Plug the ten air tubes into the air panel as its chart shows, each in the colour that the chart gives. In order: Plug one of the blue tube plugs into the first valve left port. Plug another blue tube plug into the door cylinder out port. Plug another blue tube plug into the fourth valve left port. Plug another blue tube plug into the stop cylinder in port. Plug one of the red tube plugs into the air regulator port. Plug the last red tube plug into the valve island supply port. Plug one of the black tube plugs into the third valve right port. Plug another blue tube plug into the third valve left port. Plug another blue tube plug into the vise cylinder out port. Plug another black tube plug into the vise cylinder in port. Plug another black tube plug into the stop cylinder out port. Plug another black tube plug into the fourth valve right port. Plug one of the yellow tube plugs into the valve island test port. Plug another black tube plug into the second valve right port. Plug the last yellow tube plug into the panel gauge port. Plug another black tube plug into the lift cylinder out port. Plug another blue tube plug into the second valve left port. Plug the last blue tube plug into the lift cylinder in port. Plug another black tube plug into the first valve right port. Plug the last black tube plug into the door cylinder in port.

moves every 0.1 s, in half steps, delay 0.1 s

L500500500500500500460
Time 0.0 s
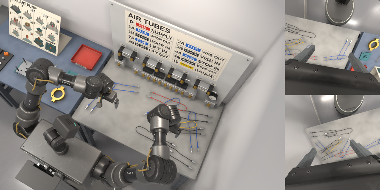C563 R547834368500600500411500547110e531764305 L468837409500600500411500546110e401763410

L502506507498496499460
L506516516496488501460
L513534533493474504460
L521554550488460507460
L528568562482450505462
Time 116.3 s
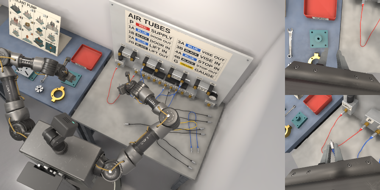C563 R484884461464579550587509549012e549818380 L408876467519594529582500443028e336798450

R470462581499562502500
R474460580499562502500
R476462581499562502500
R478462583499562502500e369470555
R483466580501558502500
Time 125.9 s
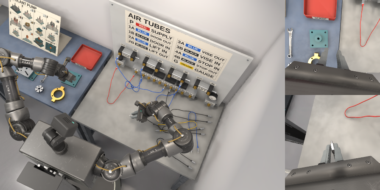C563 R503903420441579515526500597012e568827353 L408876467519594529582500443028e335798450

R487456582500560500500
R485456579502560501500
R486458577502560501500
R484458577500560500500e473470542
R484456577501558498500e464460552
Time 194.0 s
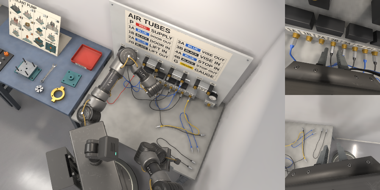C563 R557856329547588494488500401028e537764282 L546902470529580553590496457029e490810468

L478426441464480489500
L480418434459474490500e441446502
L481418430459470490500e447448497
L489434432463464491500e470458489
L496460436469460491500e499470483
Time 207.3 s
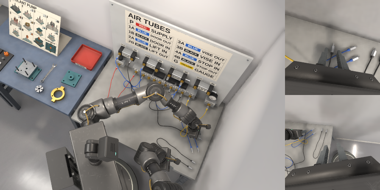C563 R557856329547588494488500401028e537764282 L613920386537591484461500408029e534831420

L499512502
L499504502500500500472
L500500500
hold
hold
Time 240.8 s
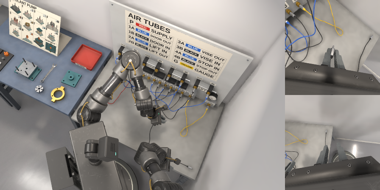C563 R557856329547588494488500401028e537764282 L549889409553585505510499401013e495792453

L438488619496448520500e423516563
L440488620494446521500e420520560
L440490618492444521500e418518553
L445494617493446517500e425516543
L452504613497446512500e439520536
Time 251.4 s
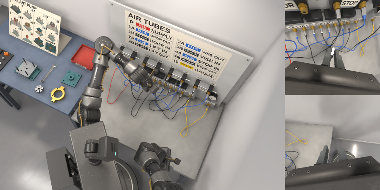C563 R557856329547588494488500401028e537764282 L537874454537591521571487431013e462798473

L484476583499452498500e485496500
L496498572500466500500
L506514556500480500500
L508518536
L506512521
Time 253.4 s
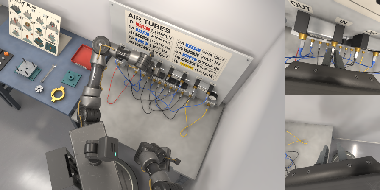C563 R557856329547588494488500401028e537764282 L538874478529591529589485457013e461802475

L508500515
L505500510
L501500502
L499500498
L499500496
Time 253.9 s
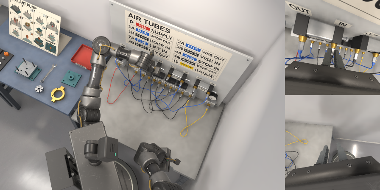C563 R557856329547588494488500401028e537764282 L539874479530591530589485457013e461802475

hold
L499500496
hold
L499500496500500500516
hold
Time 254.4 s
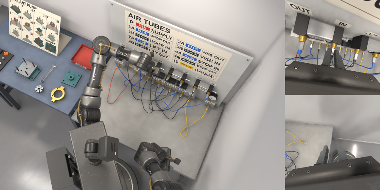C563 R557856329547588494488500401028e537764282 L539874479530590531589485457014e461802475

hold
hold
L498498499
L495492494
L491482489
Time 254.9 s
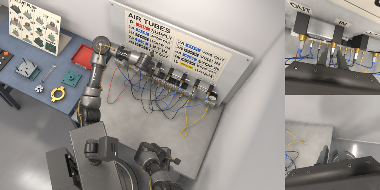C563 R557856329547588494488500401028e537764282 L538873478530590531589485457029e461802475

L488468476500502500500
L486456463502504501500e490468485
L488450440506510502500e502454473
L494452421512516501500e512438460
L503456405516520501500e523424444
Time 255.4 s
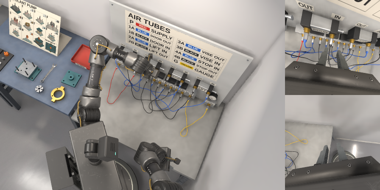C563 R557856329547588494488500401028e537764282 L535863466532589533586487450029e460792470

L508460394516522501500e534424435
L512460389516524501500e539430430
L509460390517526499500e537434423
L506464395517526499500
L503470403515524498500
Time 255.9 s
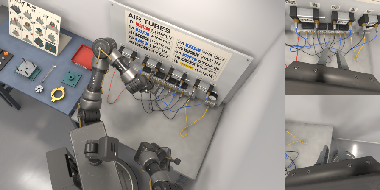C563 R557856329547588494488500401028e537764282 L537852438541582539573497431029e469774451

L503478426511518499500
L503484453507512498500
L504492478
L502498494
hold
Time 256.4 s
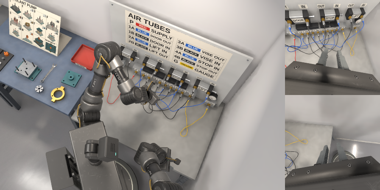C563 R557856329547588494488500401028e537764282 L538849427546579540566500425029e472768442

hold
hold
hold
hold
hold
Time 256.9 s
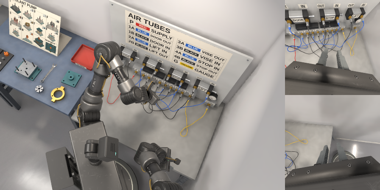C563 R557856329547588494488500401028e537764282 L538849427546580540566500425029e472768442

hold
hold
hold
hold
hold
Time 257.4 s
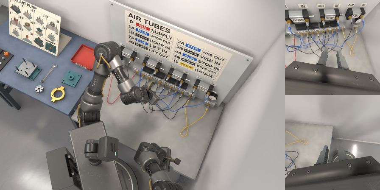C563 R557856329547588494488500401028e537764282 L538849427546580540566500425029e472768442

done
